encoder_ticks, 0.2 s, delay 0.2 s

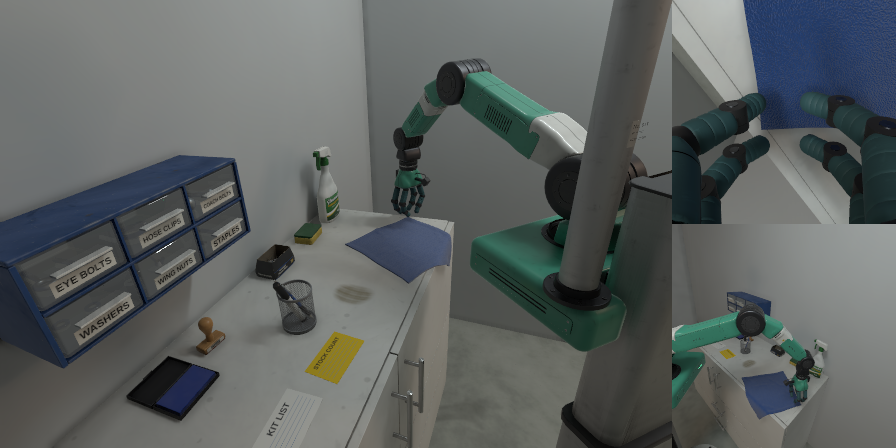R joints -4 61 72 0 47 -103, 662 38 48, 0 0 -100, -28 96 0, 24, tips 18 -20 146, 18 20 146, -18 20 146, -18 -20 146. Torso joints 886. Camera -397 626 598, 86 -26 -44, -33 -94 -9
2007,2747,2867,2051,2580,874,24,18,-20,146,18,20,146,-18,20,146,-18,-20,146,886

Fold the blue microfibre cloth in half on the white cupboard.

2007,2758,2871,2051,2563,867,24,18,-20,147,18,20,147,-18,20,147,-18,-20,146,886
